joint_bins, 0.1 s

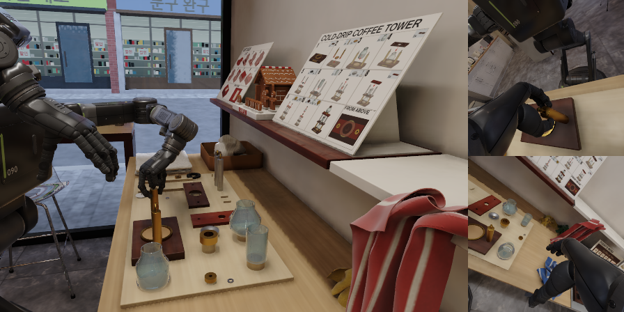R joints 112 71 -65 133 -88 93 -127, 361 -242 1095, 0 1 -100, 99 17 0, 96, tips 15 -12 123, 21 106 124, 4 106 125, -13 107 122, -28 104 102. L joints 97 44 -95 99 128 -83 -87, 389 140 902, 0 0 -100, 76 65 0, 20, tips 13 -28 124, 24 -63 125, 6 -63 126, -10 -43 56, -22 -42 51. Torso joints 235. Base. Camera 642 -770 1281, 0 96 -27, 100 1 2

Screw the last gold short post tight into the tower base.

127 128 128 128 128 127 128 255 128 128 128 128 128 128 128 128 128 128 128 128 128 128 128 130 141 124 143 117 155 168 60 128 129 128 128 127 128 128 127 128 128 128 128 128 128 128 129 128 128 128
